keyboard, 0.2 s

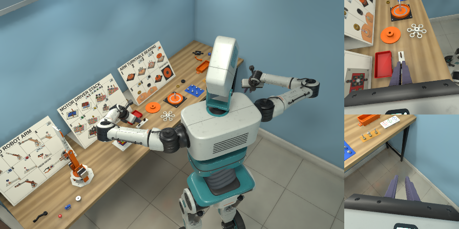R 455 1285 1422, 2 87 50, 100 0 -4, 25. L -278 1351 1238, 36 83 44, 77 0 -63, 4. Base. Camera 1403, -3 72 69, 100 4 0

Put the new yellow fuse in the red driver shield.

L> r13 x4
